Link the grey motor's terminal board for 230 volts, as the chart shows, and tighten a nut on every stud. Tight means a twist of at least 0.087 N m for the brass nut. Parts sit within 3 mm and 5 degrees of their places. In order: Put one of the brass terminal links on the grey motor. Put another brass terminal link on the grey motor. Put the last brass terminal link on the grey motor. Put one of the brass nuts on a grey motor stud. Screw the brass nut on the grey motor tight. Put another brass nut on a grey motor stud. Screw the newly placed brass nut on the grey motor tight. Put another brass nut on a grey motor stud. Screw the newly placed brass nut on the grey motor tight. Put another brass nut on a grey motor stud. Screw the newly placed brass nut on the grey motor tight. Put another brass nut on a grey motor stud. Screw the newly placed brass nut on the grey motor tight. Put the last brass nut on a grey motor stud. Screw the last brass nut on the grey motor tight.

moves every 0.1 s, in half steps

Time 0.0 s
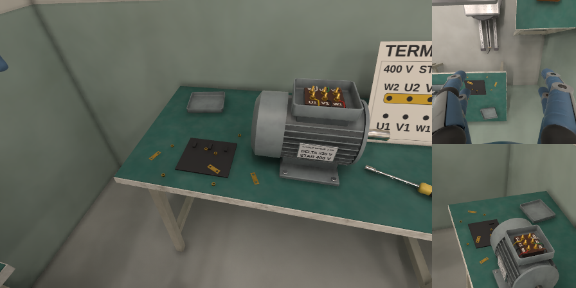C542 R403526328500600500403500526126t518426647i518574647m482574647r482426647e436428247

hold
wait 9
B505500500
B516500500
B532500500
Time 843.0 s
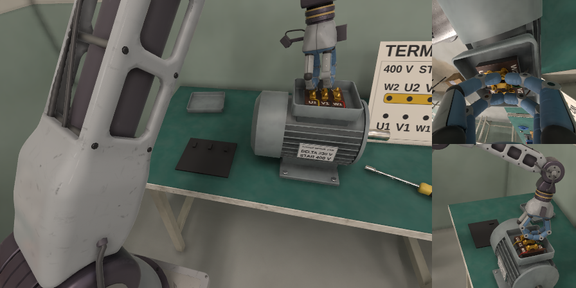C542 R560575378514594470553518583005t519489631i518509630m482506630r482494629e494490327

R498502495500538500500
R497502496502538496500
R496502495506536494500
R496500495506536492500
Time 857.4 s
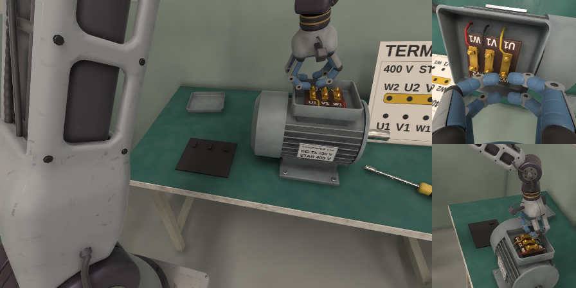C542 R556575385518598510402518500012t519486631i518514631m482513630r482487631e486479314

R490498497500418513500
R492500498498434517500
R495506497498456512500
R496506498499478506500
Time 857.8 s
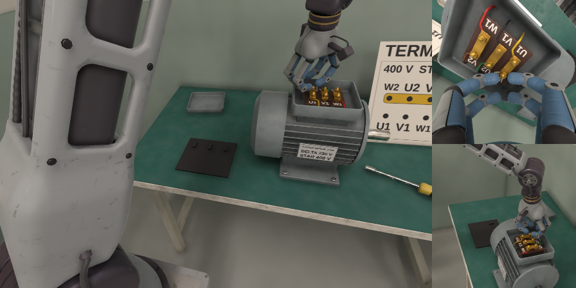C542 R554575384504599514409509460012t519486631i518514631m482513630r482487631e489480313

R500506500499492502500
R500504500
hold
hold
Rt500503500i500497500m500498501r500503500
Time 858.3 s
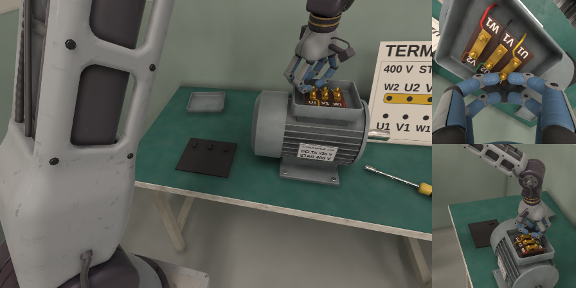C542 R554576384503599513410508458012t519486631i518514631m482513630r482487631e490481313

Rt500505500i500494500m500496501r500505500
R502500501t500505500m500495501r500506500
Rt500499500i500494500m500495500r500506500
Rt500499499i500499498m500494499r500505499
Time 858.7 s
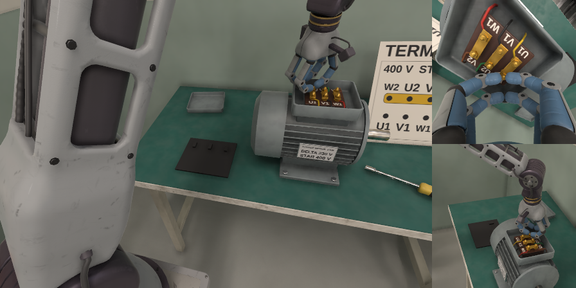C542 R554576384503599513410508458006t519488631i518510632m482508631r482493631e490481314

Rt500501498i500496497m500498498r500502498
Rt500504498i500493496m500496497r500504497
Rm500496497r500504497
hold
Rt500503499i500493496
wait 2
R502502501500502500500
R502502501501510498500
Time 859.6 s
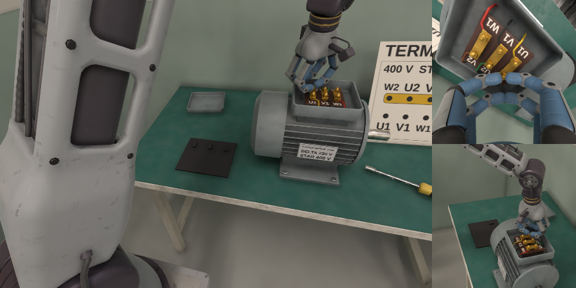C542 R554576385503599513409508459005t519490630i518510631m482507630r482494630e490481314

R504502502502520496500
R504502500502530492500
R506502501504534488500
R505502503502536488500
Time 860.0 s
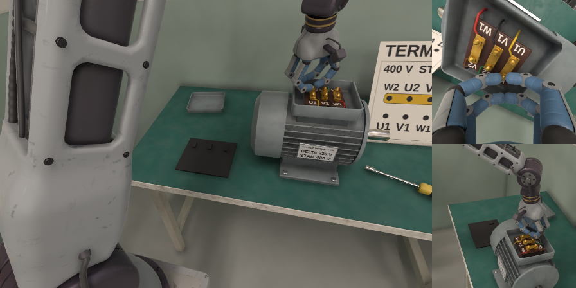C542 R555576385511598513404514478005t519490630i518510631m482507630r482494630e487480313

R505502503501536489500
R506500501501536494500
R506500501501538498500
R506502501500538500500
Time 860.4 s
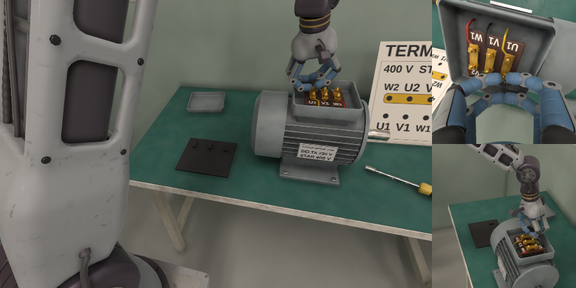C542 R557576385519598510402519505005t519490630i518510631m482507630r482494630e486479314

R506502501500538500500
R506500501500538500500
R507500499500538500500
R507500499500538500500
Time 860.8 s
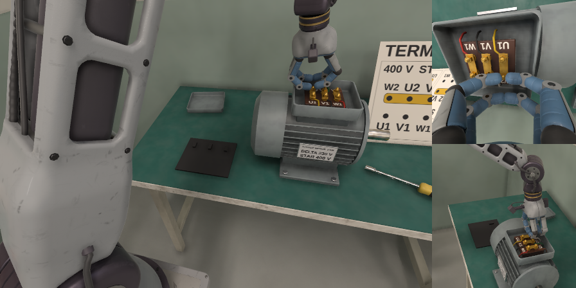C542 R558576385521598504407519532005t519490630i518510631m482507630r482494630e487481316

R505500498500538500500
R505500498500538500500
R506500497500538500500
R506502497500538500500
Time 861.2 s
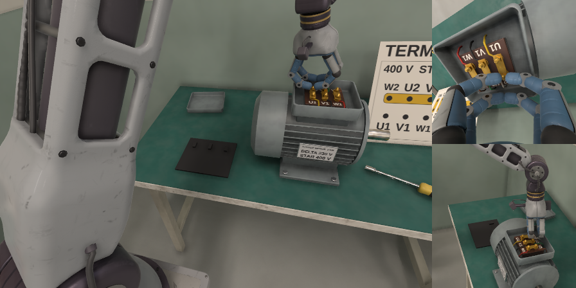C542 R559576384521598498420519557005t519490631i518510631m482507630r482494630e488482318

R506502497500538500500
R505502496500538500500
R505502496500538500500
R505502496500538500500
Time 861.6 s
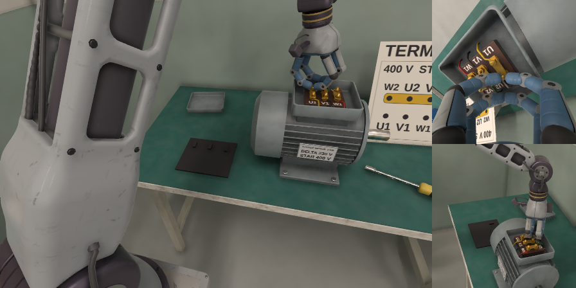C542 R560576383519598492440519578005t519489631i518510631m482507630r482494630e490484320

R505500496500538500500
R505500496499536497500
R503500495501536494500
R502498496503536490500
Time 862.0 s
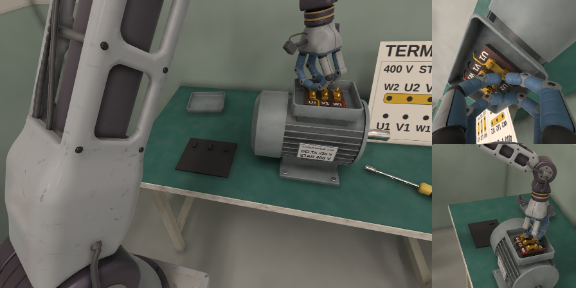C542 R561576382518597487464519591005t519489631i518510631m482507630r482494630e491485322

R500500496504536488500
R500500496504536488500
R501500494502536488500
R501500494500536487500
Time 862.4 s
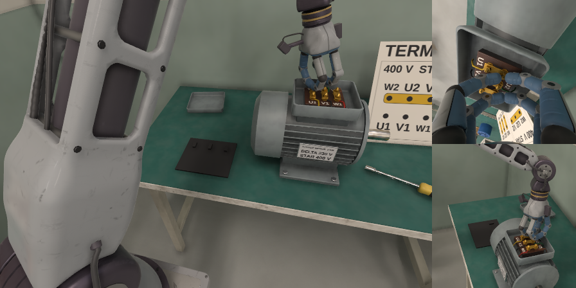C542 R561575381523596483492519598005t519489631i518510631m482507630r482494630e490485322

R498500495499536488500
R498502495499536493500
R498502495500536496500
R498502495499538497500
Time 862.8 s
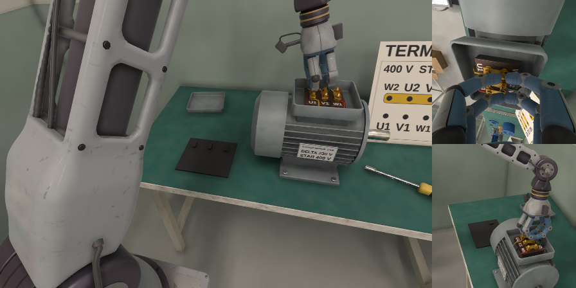C542 R561575380523595477519519596005t519489631i518510631m482507630r482494630e490486324

R499502493498538499500
R498502495500538500500
R498504495500538500500
R498504495499538502500
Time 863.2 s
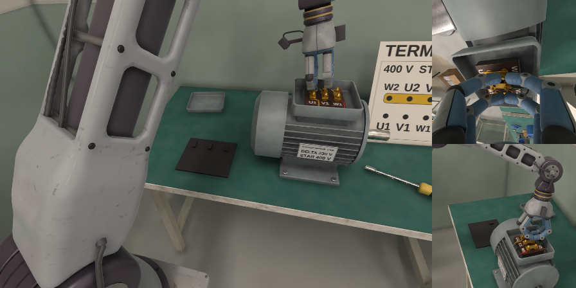C542 R561575378516594471546519587005t519489631i518510631m482507630r482494630e493489326

R498502495500538500500
R497502494501538498500t500504497i500494497
R496504495504536497500
R496502495505536496500
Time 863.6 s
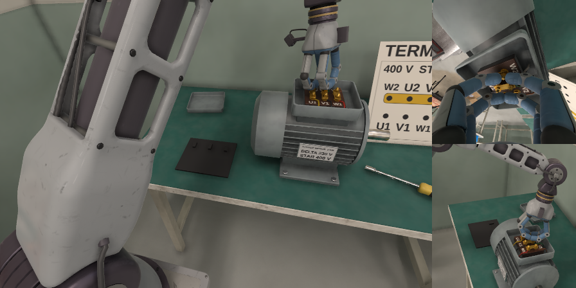C542 R560575377508595469569517571005t519489630i518510631m482507630r482494630e495491327

R494502494506536494500
R494502494506536492500
R495502497506534492500
R495502497503530495500
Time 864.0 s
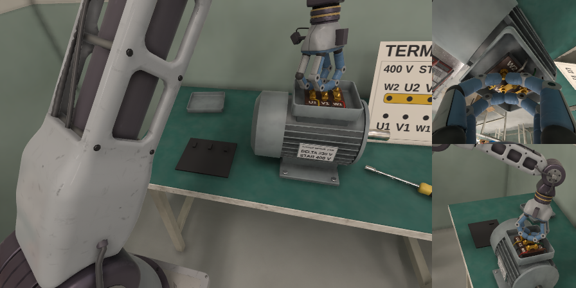C542 R559575376505596471586510550005t519489630i518510631m482507630r482494630e495490326

R496502498501522498500
hold
R497502501500502500500
hold
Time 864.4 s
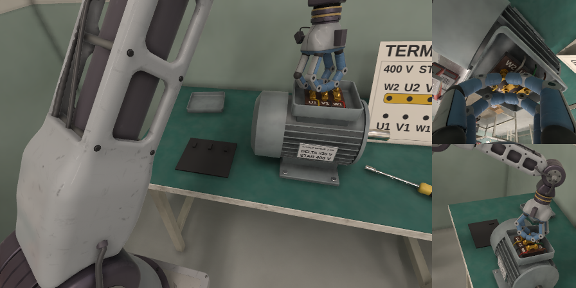C542 R558575376503596472591509541005t519490630i518510631m482507630r482494630e496490325

hold
R500500500500500500500
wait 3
Rt500502499i500495498m500497498r500502498
Rt500501500i500498500m500499500r500501500
Rt500499500i500501500m500501500r500499500
hold
Rt500498500i500502500m500501500r500499500
Rt500498500m500501500r500499500
Rt500497500i500504500m500503500r500497500
Rt500498500i500503500
Rt500499500i500501500m500504500r500495500
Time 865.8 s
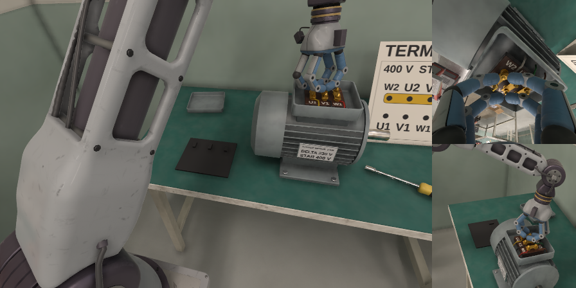C542 R558575376503596472591509541012t519486630i518514631m482510630r482491630e496490325

Rm500503500
Rm500503500
R500496500500494500500t500500501
R502494501499484502500r500499501
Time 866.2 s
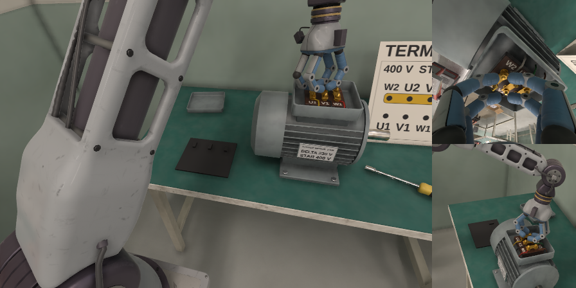C542 R558575376504596472590509543012t519486630i518514631m482513630r482487630e495490325

R504496505494462506500i500500499
R508500506492440511500
R509500509490422510500
R508500511493410505500
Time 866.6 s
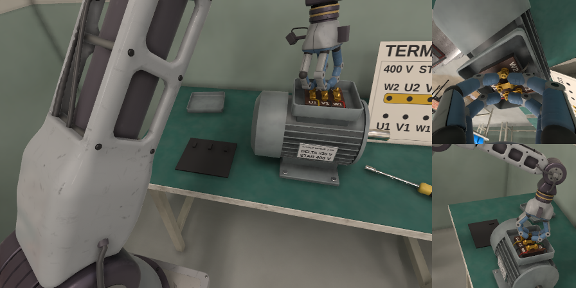C542 R560574377510595469565517574012t519486631i518514630m482514630r482487631e495490327

R504500514496404503500
R502498513500404504500
R500500513501406514500
R501502512499408522500
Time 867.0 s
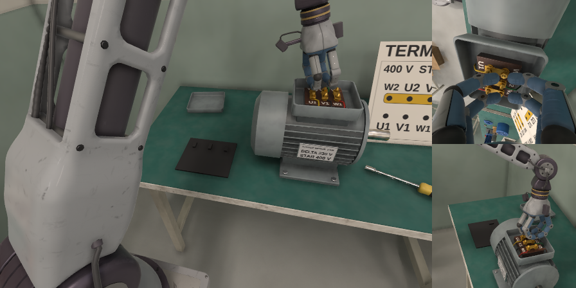C542 R561574380523595481500519598012t519486631i518514630m482514630r482487631e490485323

R499504511495408522500
R495502513496406516500
R491502513498404508500
R490500510499404502500
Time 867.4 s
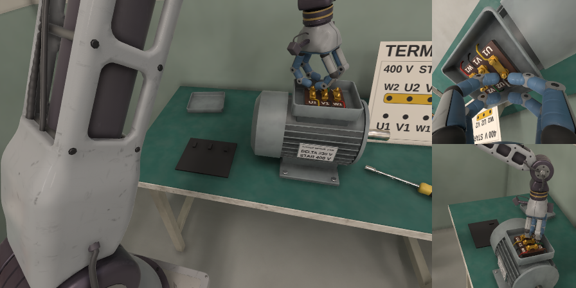C542 R560575383520598493435519574012t519486631i518514630m482514630r482487631e489483320

R487500507500402500500
R486500504500402500500
R486500501501404503500
R487500500500406504500
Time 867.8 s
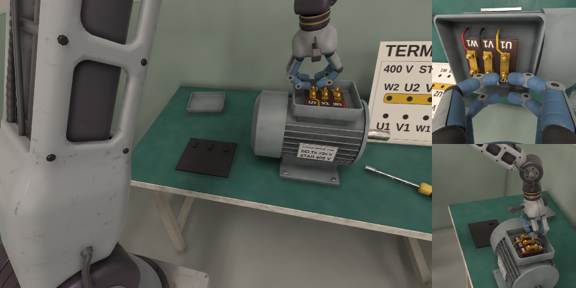C542 R557575385519598508402518513012t519486631i518514630m482514630r482487631e486480314

R489498499499414511500
R492498498498428517500
R495504497497452514500
R496508498499476506500
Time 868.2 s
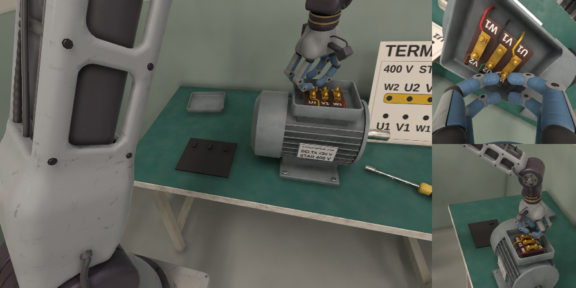C542 R555575385504599513408509462012t519486631i518514630m482514630r482487631e489481313

R498508499499490502500
hold
hold
hold
R500498500t500504500i500497501m500497501r500504500
